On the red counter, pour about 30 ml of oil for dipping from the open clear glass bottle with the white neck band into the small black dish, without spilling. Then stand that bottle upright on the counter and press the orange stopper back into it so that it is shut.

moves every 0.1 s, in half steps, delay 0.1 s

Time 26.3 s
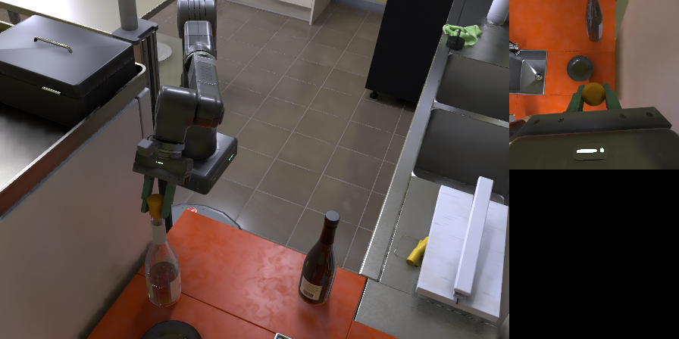C542 R461698429484586451405500530034e474645549

R502510503
R502510503
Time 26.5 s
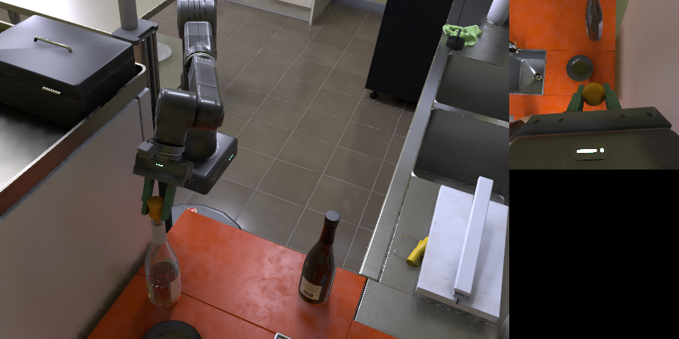C542 R461699429484586451405500530034e474645549

R501512502
R501514502
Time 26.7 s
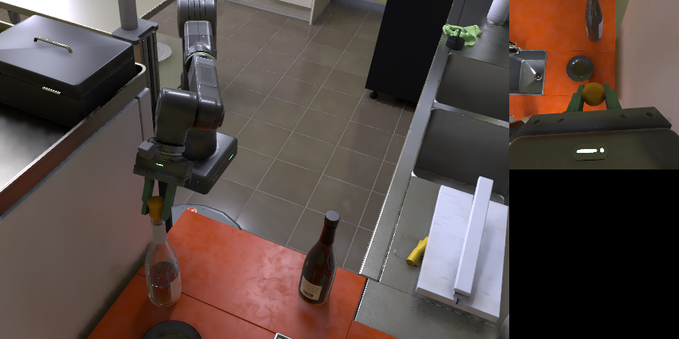C542 R461699429484585450405500530034e474645550

hold
hold
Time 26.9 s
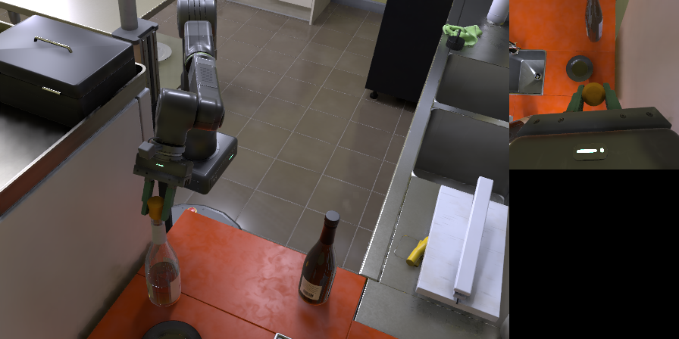C542 R461700429484585451405499530034e474645550

R501506502
R501500502501500497530
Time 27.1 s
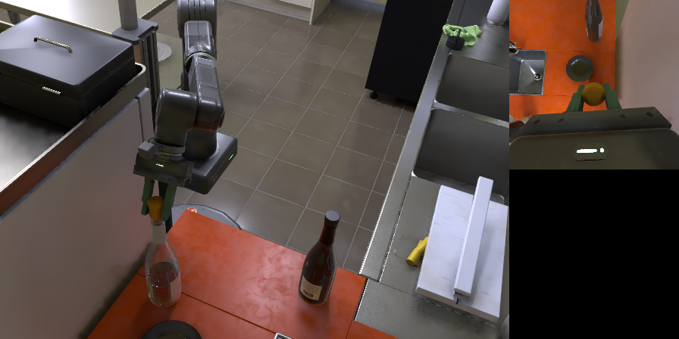C542 R461700429484585451405499530034e474645550

hold
hold
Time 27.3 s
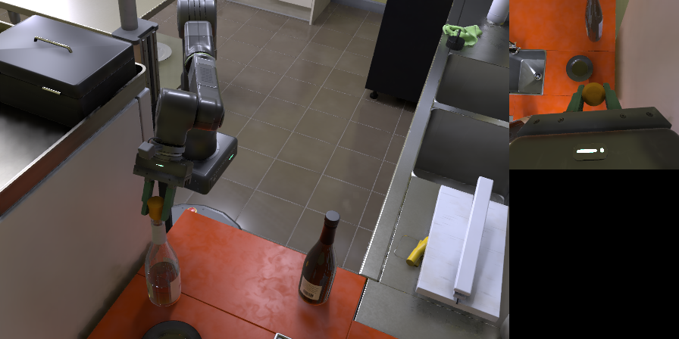C542 R461700429484586451405500530034e474645550

R502498503
hold
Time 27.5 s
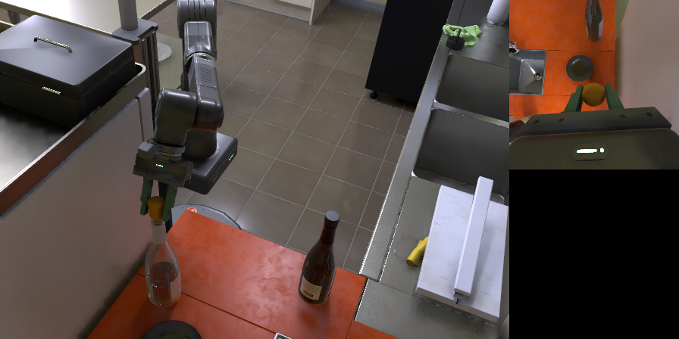C542 R461700429484586451405500530050e474645549

hold
R501496504500500500508
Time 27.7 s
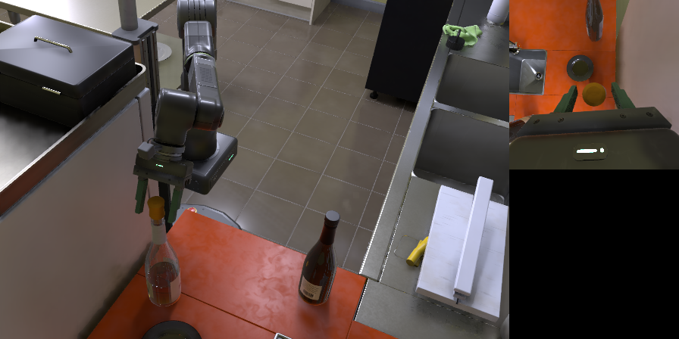C542 R461700429485586451405500530064e474645550

R502484511
R506466520500500500516
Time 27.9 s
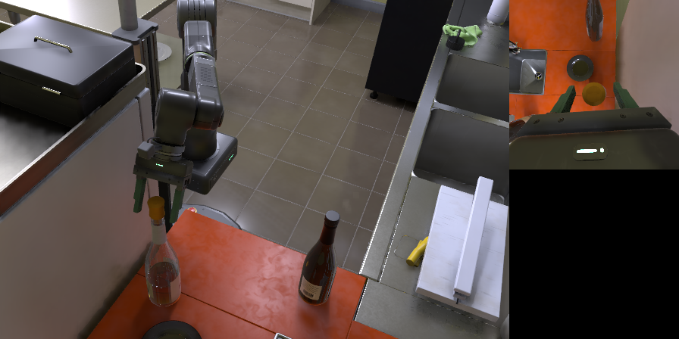C542 R461700429485586451405500530072e473645550

R509444532
R512430543500500500515
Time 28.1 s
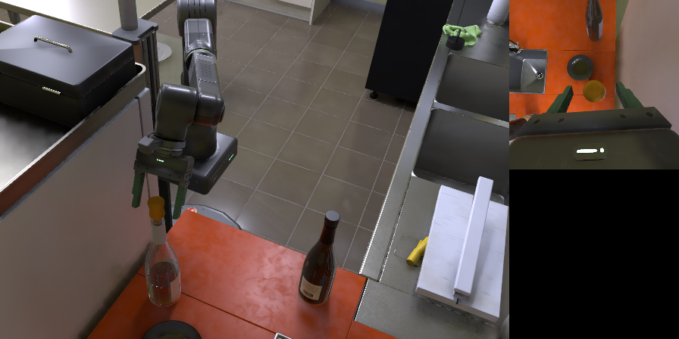C542 R462696430485586451405500530088e473644552

R514424546
R512428543500500500506
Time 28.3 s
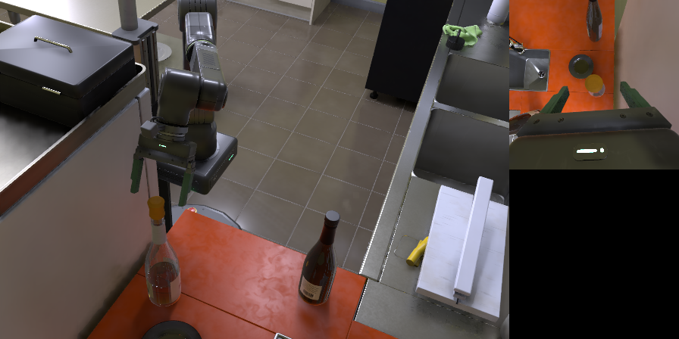C542 R463689435485586451405500530104e473642556

R509446532
R507462522
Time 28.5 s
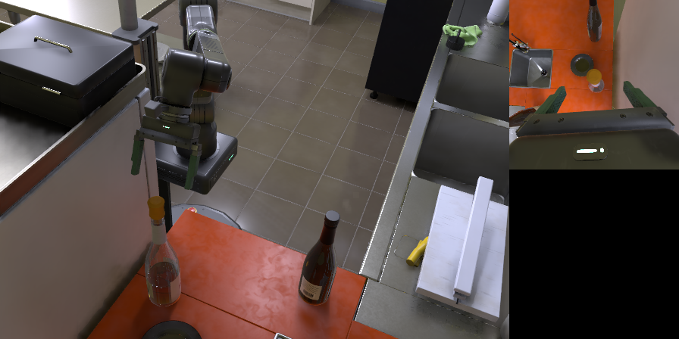C542 R464681439485586451405500530110e473641560

R503482512
R502494506
